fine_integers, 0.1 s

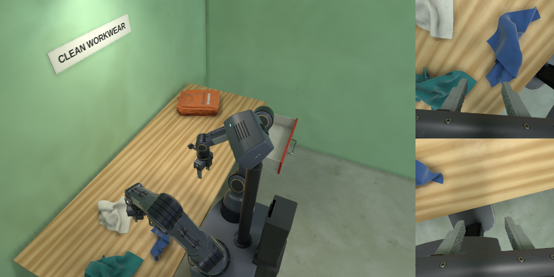R 281 -222 1061, 0 0 -100, -17 -99 0, 63. L 422 144 1043, 6 -4 -100, -86 -50 -3, 54. Base. Camera -151 623 2184, 32 -66 -68, -90 -43 -1
28116,-22189,106091,31279,-2658,-73,6258,42154,14385,104308,27142,-15665,1113,5392,0,0,0

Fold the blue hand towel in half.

29895,-19001,104935,31288,-2609,-12,5958,42794,13728,103536,26036,-17432,839,5242,5,14,0
